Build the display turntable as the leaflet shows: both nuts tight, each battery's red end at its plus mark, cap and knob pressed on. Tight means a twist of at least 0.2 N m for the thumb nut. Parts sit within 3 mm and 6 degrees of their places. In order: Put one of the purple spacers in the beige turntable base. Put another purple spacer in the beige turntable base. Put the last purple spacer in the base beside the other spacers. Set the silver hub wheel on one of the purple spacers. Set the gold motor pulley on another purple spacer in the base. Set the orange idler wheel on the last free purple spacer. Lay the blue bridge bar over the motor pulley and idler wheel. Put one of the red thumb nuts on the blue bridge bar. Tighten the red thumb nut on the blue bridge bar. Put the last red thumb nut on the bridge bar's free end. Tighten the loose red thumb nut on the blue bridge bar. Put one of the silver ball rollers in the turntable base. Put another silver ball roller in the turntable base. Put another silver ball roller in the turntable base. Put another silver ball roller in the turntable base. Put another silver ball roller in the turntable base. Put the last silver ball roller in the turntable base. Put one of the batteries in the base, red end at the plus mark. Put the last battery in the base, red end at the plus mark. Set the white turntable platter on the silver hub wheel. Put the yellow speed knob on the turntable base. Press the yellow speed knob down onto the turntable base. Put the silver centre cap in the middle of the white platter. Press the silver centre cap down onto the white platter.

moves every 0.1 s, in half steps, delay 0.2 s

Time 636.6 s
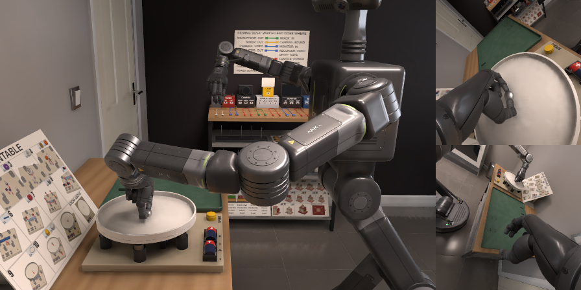C516 R500559643500600500467499406036t515521624i524572625m506572625r490540566l479539560e576531652 L452604469501600498501498400009t518471607i518437608m506456568r490459560l478459555e519556417

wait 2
Li501502499
Lt500499500i500501500l500500501
Lt500501500i500499500
Lt500502500i500498500
Lt500503500i500497500
Lt500504500i500497500
Lt499504500i499495499m500500503r500500502l500500501
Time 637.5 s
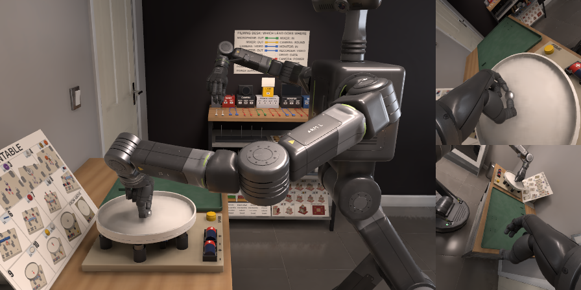C516 R501559642500600500467500406036t515521624i524572625m506572625r490540566l479539560e576531652 L452604468501600498501498400012t518472607i518435609m506456567r490458559l478459554e519556417

Lm500501505r500501505l501502503
Lm500500505
Lm500500504r500502503l501501503
L502500498r500500502
L502504498m500500502r500500502
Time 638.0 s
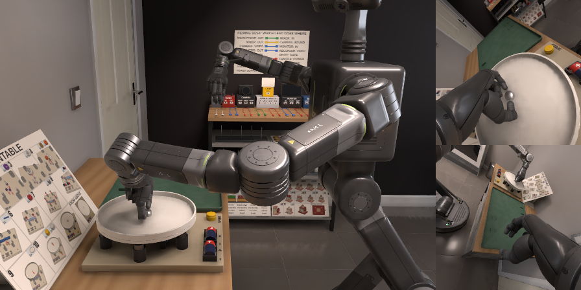C516 R500559643500600500467500406036t515521624i524572625m506572625r490540566l479539560e576531652 L452604468501600498501498400018t517477607i517430608m506456572r490459564l479461557e519556417

L502506498l500500501
L500508498
L500508498
L502506500
hold
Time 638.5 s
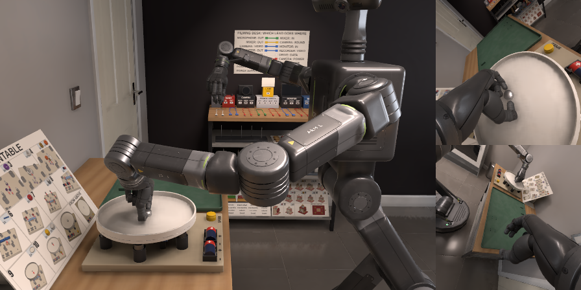C516 R500559642500600500467500406036t515521624i524572625m506572625r490540566l479539560e576531652 L452606468501600498501498400018t517477607i517430608m506456574r490460566l479461559e519556417

L504504497
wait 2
Lt501495500i501504501
hold
Li500504501
Lt500498500i500504501
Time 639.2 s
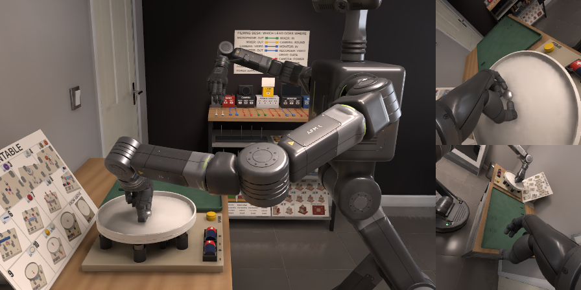C516 R501559643500600500467499406036t515521624i524572625m506572625r490540566l479539560e576531652 L452606468501600498501498400013t517473606i518433607m506456574r490460566l479461559e519557417

Lt499503500i500504501
Li500504501
Lt500500499i500501500
L501504496t501495499i501502499m500500497r500500497l500500498
Li501503499l501500497
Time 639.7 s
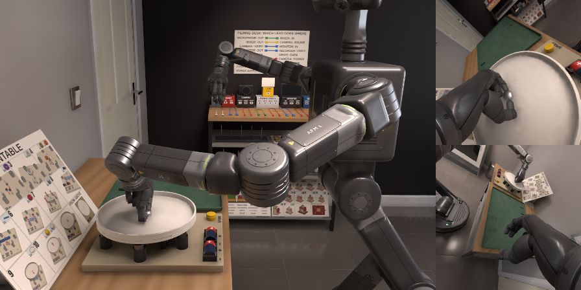C516 R501559643500600500467499406036t515521624i524572625m506572625r490540566l479539560e576531652 L452606469501600498501498400013t517475606i518437607m506456574r490460566l479461559e519557417

Lt500496499i500504499m500500497r500500497
Lt500496499i500504499m500500497r500500497l501499497
L501500496m500500497e502494498
Lm500500497r499500497l500500498
L502498498m500500497r499500497l500500498
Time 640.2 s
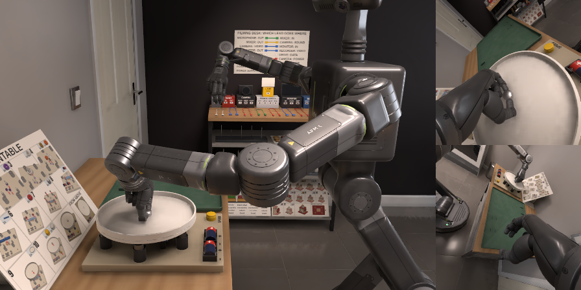C516 R501559642499600500467499406036t515521624i524572625m506572625r490540566l479539560e576531652 L452606468501600498501498400009t517471606i518437607m506456569r491460561l480460555e519556417

hold
L502496498m500500497r500499497l500499498
L502494498
L504492497
Li501505498m500499498r500499499l500499499
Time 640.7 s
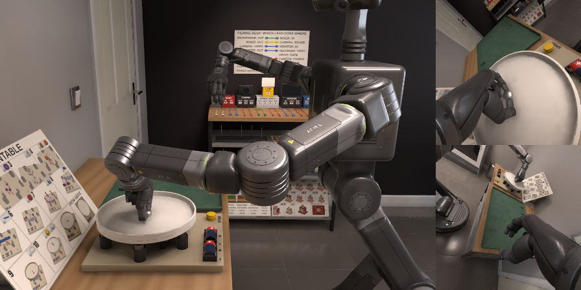C516 R500559642500600500467500406036t515521624i524572625m506572625r490540566l479539560e576531652 L452606468501600498501498400009t517470606i518436608m506456565r490459557l479459552e519556417

L502492498
L502492498
Li501506497r500499499
hold
hold
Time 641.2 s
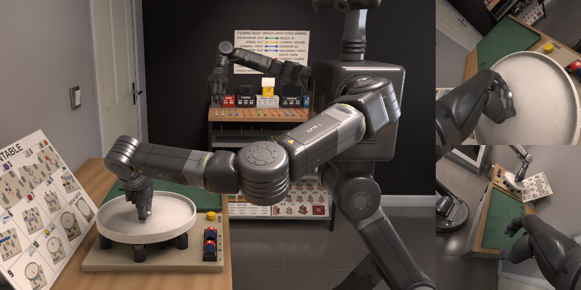C516 R500559643500600500467499406036t515521624i524572625m506572625r490540566l479539560e576531652 L452605468501600498501498400010t517470607i518436608m506455563r490458556l478458551e519556417

L502498498t500498499i500504498
L502500498t500499500i500501500
Lt500501500i500499500
L504500497t500502500i500498500
Lt500503500i500498500
Lt500503500i500498499
L502494500t499506500i499494499m500501503r500501502l500501501
L504488499t499507500i499492500m500500506r500503503l501503503
L504478499i499494500m500500506r500502506l501502505
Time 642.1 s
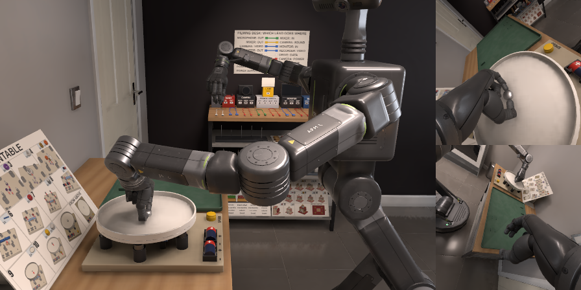C516 R500559642500600500467500406036t515521624i524572625m506572625r490540566l479539560e576531652 L452606468501600498501498400015t517474607i517433608m506455563r490458556l478458551e520556417

L504474497m500500506l500501504
L502472498m500501505r500500503l500500503
L502474498m500501504r500500502
L500478500r500500502l500500502
L502484500r500500502
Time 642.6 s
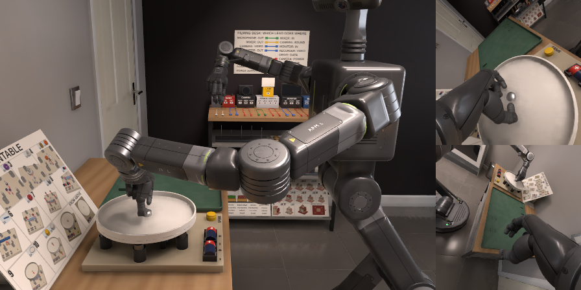C516 R500559642500600500467499406036t515521624i524572625m506572625r490540566l479539560e576531652 L452600468501600498501498400024t516481607i516426608m506456572r490460562l479461557e519554416

Lr500500502l500500502
L502496498r500500502
L502498498
hold
hold
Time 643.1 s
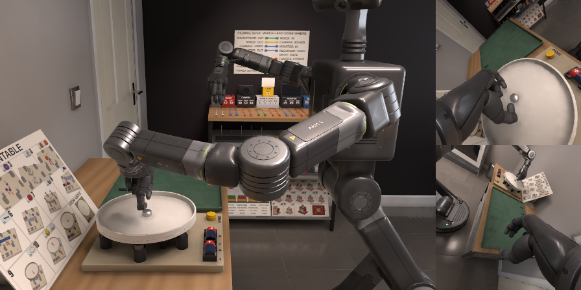C516 R500559642500600500467500406036t515521624i524572625m506572625r490540566l479539560e576531652 L452598469501600498501498400024t516481607i516426608m506457574r490460566l478461559e519553416

Rt500494500i500506500m500506500 L503490495t499506502i499494502
Rt500489500i500511500m500512500 L505480493t499511510i499489511
Rt500484500i500516500m500516500 L504464489t499513515i499488517
Rt500483500i500517500m500517500 L503452485t501515514i500485513
Rt500482500i500516500m500517500 L506442479t500517507i500487505e505470483
Rt500483498i500513500m500517500 L512444467500498500500t502515501i501485499
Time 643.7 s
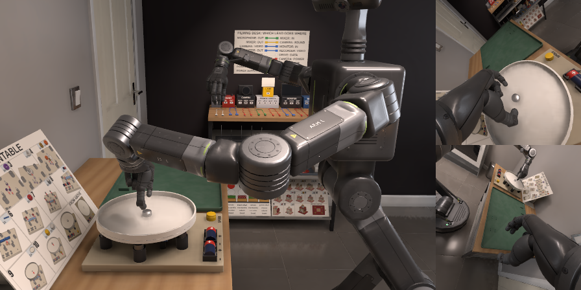C516 R500559642500600500467499406070t515505625i524590625m506590625r490540566l479539560e576531652 L452591467501600498501498400048t515496622i515409625m506457574r490460566l478461559e519550414

Rt500489498i500508500 L523450451500496500500t499509499i500490498
Ri500506499 L535460438502496500500t499505499
L546468428502494500500
L549476424500492500500
L552476419500492500500
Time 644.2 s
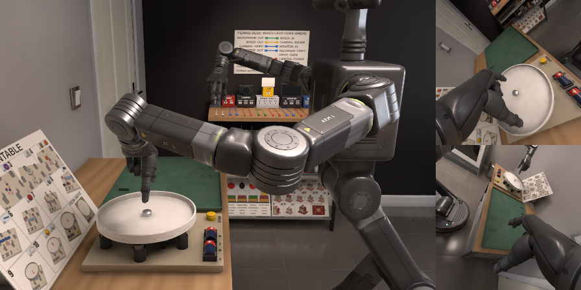C516 R500559642500600500467499406096t515488623i524605625m506606625r490540566l479539560e576531652 L459580454501600499504499400071t515512623i515394623m506457574r490460566l478461559e527545404

L552476421500494500500
L552474419500494498500
L552472421500494498500e563476454
L550470419500492500500
L548474418500492500500
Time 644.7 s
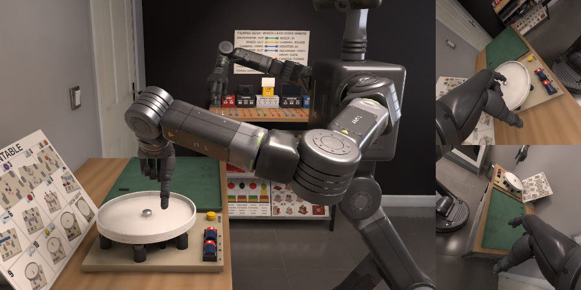C516 R501559642500600500467499406096t515488623i524605624m506606625r490540566l479539560e576531652 L472574434501600498510498401071t515512623i515394623m506457574r490460566l478461559e543542390

L548476418500492498500
L548478420500494498500
L551476423500494500500
L553474425500492500500
L553472425500492498500
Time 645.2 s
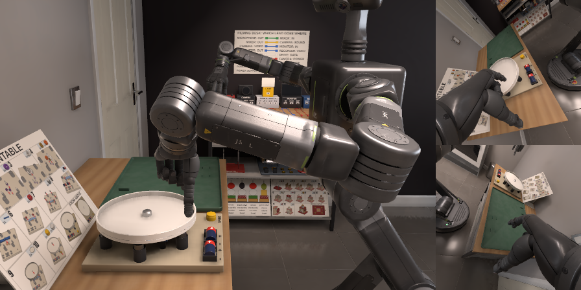C516 R501558642499600500467499406096t515488623i524605624m506606625r490540566l479539560e576532652 L485567413501600498517498401071t515512623i515394623m506457574r490460566l478461559e559537382

L549470426500494498500
L549472426500494500500
L546474432500494500500
L538482450500494500500
L524490467
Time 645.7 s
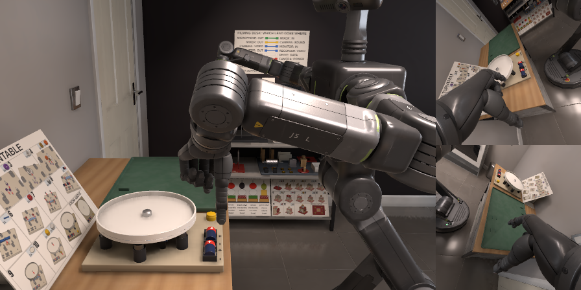C516 R501558642499600500467500406096t515488623i524605624m506606625r490540566l479539560e576532652 L498560394501600499523498403071t515512623i515394623m506457574r490460566l478461559e573531378

L511496484
L503498493500500498500
hold
L498500500
hold
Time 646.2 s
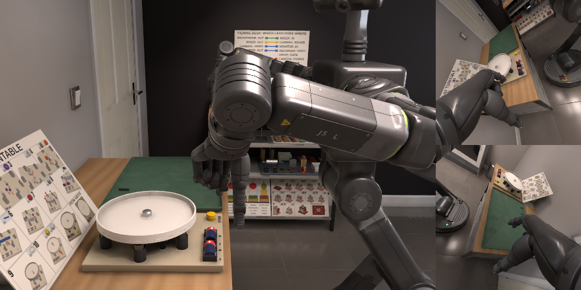C516 R501558642499600500467500406096t515488623i524605624m506606625r490540566l479539560e576532652 L502559389501600499525499403071t515512623i515394623m506457574r490460566l478461559e576530378

hold
hold
hold
R496502503 L496500503
hold
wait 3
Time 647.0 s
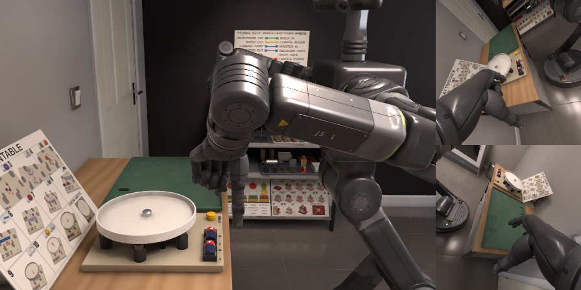C516 R500559643499600500467500406096t515488623i524605624m506606625r490540566l479539560e576532652 L501559390501600499525498403071t515512623i515394623m506457574r490460566l478461559e576530378

hold
hold
hold
hold
hold
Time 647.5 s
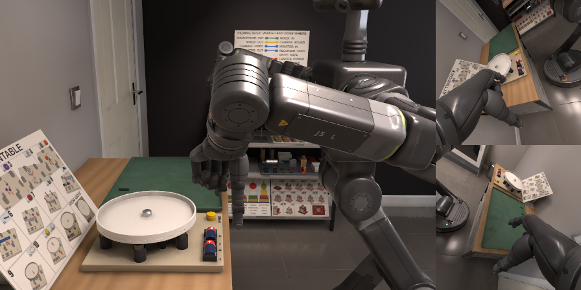C516 R500559643499600500467500406096t515488623i524605624m506606625r490540566l479539560e576532652 L501559390501600499525498403071t515512623i515394623m506457574r490460566l478461559e576530378

hold
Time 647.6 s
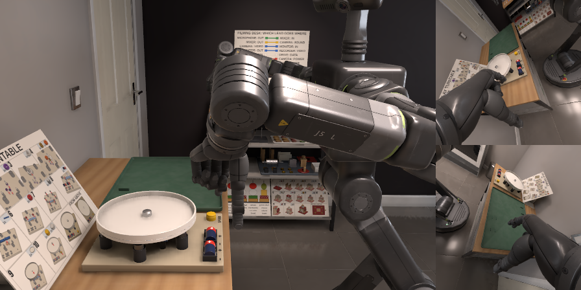C516 R500559643499600500467500406096t515488623i524605624m506606625r490540566l479539560e576532652 L501559390501600499525498403071t515512623i515394623m506457574r490460566l478461559e576530378

hold
hold
hold
hold
hold
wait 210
done
